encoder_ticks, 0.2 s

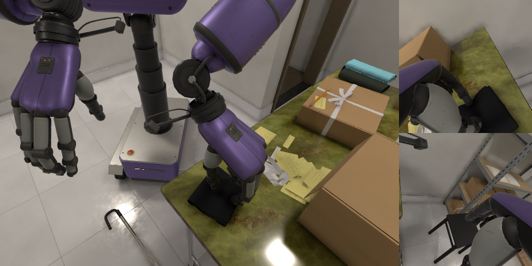R joints 101 14 -99 103 -123 82 -86, 750 37 915, 0 0 -100, 100 0 0, 168, tips 26 -18 216, 37 182 218, 7 183 219, -22 184 213, -49 181 180. L joints -63 146 41 102 68 -73 132, 800 441 791, 1 0 -100, -51 -86 0, 19, tips 36 -48 218, 36 -111 218, 10 -76 130, -17 -71 117, -37 -68 105. Torso joints 399. Camera 1140 380 1355, -71 -5 -71, -9 100 1
3199,2213,920,3222,645,2978,1065,168,26,-18,216,37,182,218,7,183,219,-22,184,213,-49,181,180,1327,3710,2519,3214,2822,1214,3552,19,36,-48,218,36,-111,218,10,-76,130,-17,-71,117,-37,-68,105,399

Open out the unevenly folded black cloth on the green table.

3199,2213,920,3223,645,2979,1065,168,26,-18,216,37,182,218,7,183,219,-22,184,213,-49,181,180,1339,3707,2521,3218,2834,1209,3541,22,36,-47,218,36,-114,219,10,-76,130,-17,-71,117,-37,-68,104,399
